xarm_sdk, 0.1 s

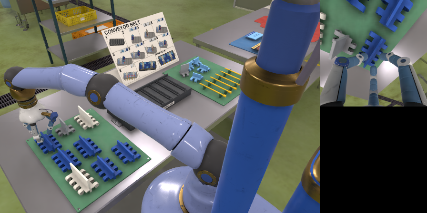R 660 230 60, 0 -1 -100, -1 100 -1, 33, tips 0 -25 147, 21 13 146, -21 12 147. Base. Camera -131 369 725, 56 -54 -62, -69 -72 0
arm.set_servo_cartesian([659.7, 229.8, 59.9, -179.5, 0.1, -179.7])
arm.set_gripper_position(199)
arm.move_thumb(0.0, -24.5, 146.6)
arm.move_index(21.3, 12.6, 146.4)
arm.move_middle(-21.5, 12.0, 146.5)
base.move(0.0, 0.0, 0.0)

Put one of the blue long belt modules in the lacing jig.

arm.set_servo_cartesian([661.2, 231.5, 51.6, -180.2, 0.0, -179.7])
arm.set_gripper_position(200)
arm.move_thumb(0.0, -24.6, 146.6)
arm.move_index(21.3, 12.7, 146.4)
arm.move_middle(-21.2, 12.2, 146.6)
base.move(0.0, 0.1, 0.0)
